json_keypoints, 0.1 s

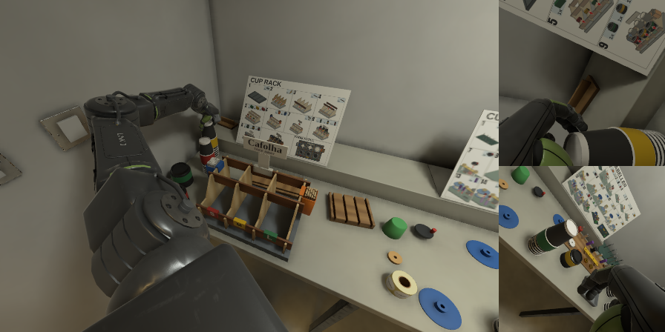R 381 -402 312, 14 -31 -94, 91 42 0, 71, tips 15 4 125, 24 90 126, 6 90 126, -9 40 66, -22 39 60. L 353 804 170, -15 40 -91, -94 -35 0, 59, tips 15 -10 124, 23 -83 125, 6 -85 125, -10 -40 66, -22 -39 59. Base. Head 55 42. Camera 68 70 612, 43 61 -67, 82 -57 0
{"right": {"points": [363.4, -364.9, 424.4, 339.2, -421.4, 311.6, 422.1, -383.1, 311.6], "thumb": [15.3, 3.5, 124.6], "index": [23.6, 89.7, 125.6], "middle": [6.4, 89.9, 125.6], "ring": [-9.5, 40.0, 66.0], "little": [-21.5, 38.9, 59.9]}, "left": {"points": [370.8, 756.4, 278.5, 316.1, 790.2, 169.8, 389.8, 817.8, 169.8], "thumb": [15.2, -10.2, 124.1], "index": [23.4, -83.1, 125.2], "middle": [6.4, -84.8, 124.9], "ring": [-10.1, -40.2, 65.6], "little": [-21.5, -39.4, 59.2]}, "base": [0.0, 0.0, 0.000], "head": [0.959, 0.735]}

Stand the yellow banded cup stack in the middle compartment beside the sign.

{"right": {"points": [363.3, -365.0, 424.5, 339.0, -421.4, 311.7, 422.1, -382.9, 311.7], "thumb": [14.5, 2.9, 124.6], "middle": [6.4, 90.0, 125.7], "little": [-20.6, 39.0, 60.0]}, "left": {"points": [370.8, 756.4, 278.5, 319.8, 791.7, 169.8, 386.3, 816.6, 169.8], "thumb": [15.2, -14.2, 124.1], "index": [23.4, -78.1, 125.2], "middle": [6.4, -79.8, 124.9], "ring": [-10.1, -40.2, 65.8], "little": [-21.1, -39.2, 59.2]}, "base": [-0.1, 0.0, 0.000]}
